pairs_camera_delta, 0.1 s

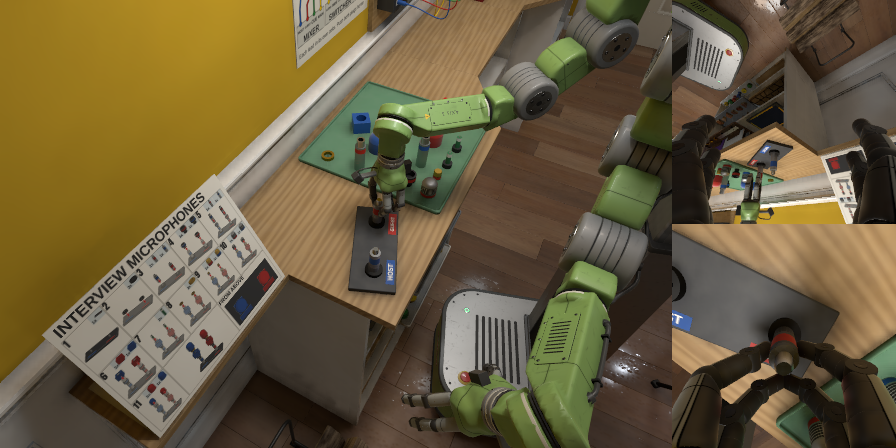R 122 -44 1191, 0 65 76, -34 -71 61, 19, tips 18 -17 146, 18 18 146, -18 4 146, -18 -6 146. L 189 276 773, -18 21 96, -94 26 -23, 126, tips 18 74 147, 18 -74 147, -18 -74 147, -18 74 147. Base. Camera 946, 0 -65 -76

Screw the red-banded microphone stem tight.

R: position x=+1 y=+2 z=+0 rotation rx=+0.0 ry=+5.6 rz=+6.4 grip=-15 thumb thumb_x=+0 thumb_y=+18 thumb_z=-8 index index_x=+0 index_y=-25 index_z=-11 middle middle_x=+0 middle_y=-24 middle_z=-15 ring ring_x=+0 ring_y=+24 ring_z=-14 | L: position x=+0 y=+0 z=+0 | base forward=+0 left=+0 turn_left=+0.0
